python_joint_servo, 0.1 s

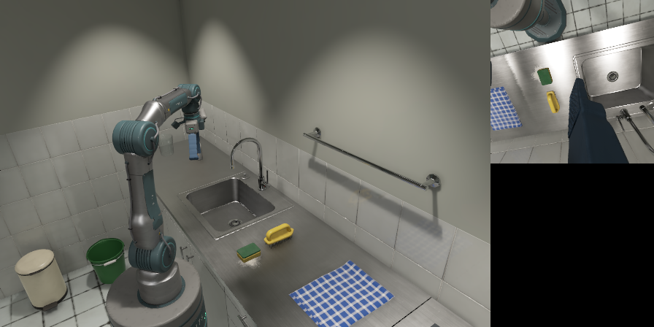R joints -86 1 90 0 89 71, 57 423 1403, 0 0 -100, -27 96 0, 90. Torso joints 287. Camera 597 -797 1993, -23 86 -45, 97 23 -6
arm.servo_j([-1.508, 0.013, 1.573, 0.000, 1.551, 1.239])
arm.gripper.move(0.090)
torso.move(0.287)

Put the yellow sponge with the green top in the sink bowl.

arm.servo_j([-1.433, 0.008, 1.708, -0.008, 1.423, 1.079])
